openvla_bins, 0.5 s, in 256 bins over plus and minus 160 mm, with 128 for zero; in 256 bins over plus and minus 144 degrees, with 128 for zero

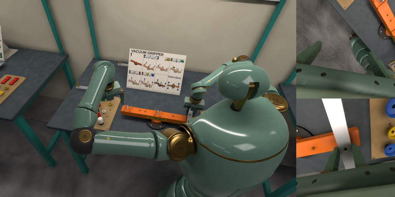R 260 97 1157, -6 71 70, 98 17 -9, 30. L -183 32 904, -3 69 72, 92 -27 29, 110. Base. Camera 1019, 3 -69 -72

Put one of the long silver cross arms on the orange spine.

128 141 142 128 128 128 42 128 128 128 128 128 128 255 128 128 128
